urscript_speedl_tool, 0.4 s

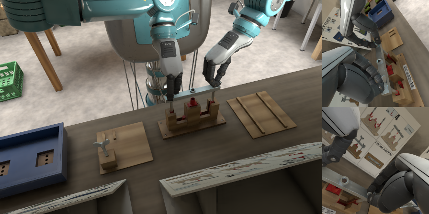R 11 406 443, 1 100 0, 7 -1 -100, 4, tips 9 35 122, 19 47 122, 3 62 125. L 127 402 477, 0 100 0, 83 0 56, 0, tips 16 -41 121, 21 -56 123, 4 -51 123. Base. Camera 565, -4 72 69, 100 6 0

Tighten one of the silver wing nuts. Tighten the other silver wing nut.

speedl(in_tool([0.001, 0.000, -0.017, 0.01, 0.02, -0.56]), a=5) # right
rq_move(194) # right
set_thumb([0.009, -0.021, 0.006]) # right
set_index([-0.003, 0.049, 0.008]) # right
set_middle([0.002, 0.015, 0.002]) # right
speedl(in_tool([0.001, -0.003, -0.018, 0.02, 0.01, -0.79]), a=5) # left
rq_move(176) # left
set_thumb([0.001, 0.005, 0.003]) # left
set_index([0.000, -0.007, 0.002]) # left
set_middle([0.003, -0.011, 0.002]) # left
set_base([0.000, 0.000, 0.000])
